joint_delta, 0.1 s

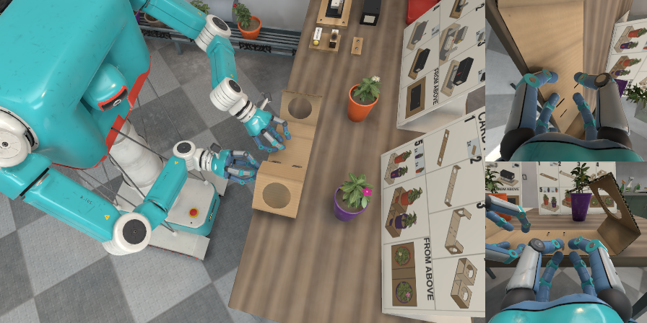R joints 45 20 -85 93 -47 -87 -122, 504 -59 27, 100 -1 0, 0 -71 -71, 17, tips 0 -14 123, 13 0 123, 0 16 122, -16 0 122. L joints 44 20 -53 98 6 -73 -78, 552 45 27, 75 -17 -64, 60 59 54, 37, tips 0 25 123, 25 0 123, 0 -25 123, -25 0 123. Torso joints 430. Base. Camera 647 -459 883, -19 43 -88, 96 26 -8

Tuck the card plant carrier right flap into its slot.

R495538494536497496506501t500499501i502500501m500500501r499500501 L497500498495498504502502t500500500i505500502m500498501r500500500 B500500500
